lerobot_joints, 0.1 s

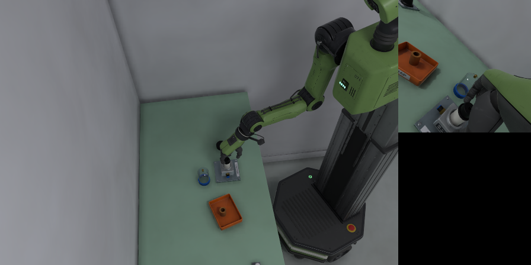R joints -3 4 104 -64 7, 471 -184 107, 0 0 -100, 100 -9 0, 34, tips 14 13 124, 15 80 125, 6 44 74, -10 40 66. Torso joints 854. Camera 883 552 1478, -21 -55 -81, -89 45 -7
{"j1.pos": -3.0, "j2.pos": 3.9, "j3.pos": 104.1, "j4.pos": -64.4, "j5.pos": 6.6, "grip.pos": 36, "thumb_x.pos": 14.5, "thumb_y.pos": 12.7, "thumb_z.pos": 124.4, "index_x.pos": 14.9, "index_y.pos": 80.2, "index_z.pos": 125.3, "middle_x.pos": 6.3, "middle_y.pos": 43.6, "middle_z.pos": 74.0, "ring_x.pos": -9.7, "ring_y.pos": 40.4, "ring_z.pos": 65.8, "t1.pos": 853.8}

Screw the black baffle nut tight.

{"j1.pos": -4.6, "j2.pos": 5.0, "j3.pos": 105.6, "j4.pos": -64.4, "j5.pos": 8.2, "grip.pos": 36, "thumb_x.pos": 14.6, "thumb_y.pos": 12.8, "thumb_z.pos": 124.4, "index_x.pos": 14.9, "index_y.pos": 80.2, "index_z.pos": 125.2, "middle_x.pos": 6.3, "middle_y.pos": 43.7, "middle_z.pos": 74.4, "ring_x.pos": -9.7, "ring_y.pos": 40.4, "ring_z.pos": 65.9, "t1.pos": 853.9}
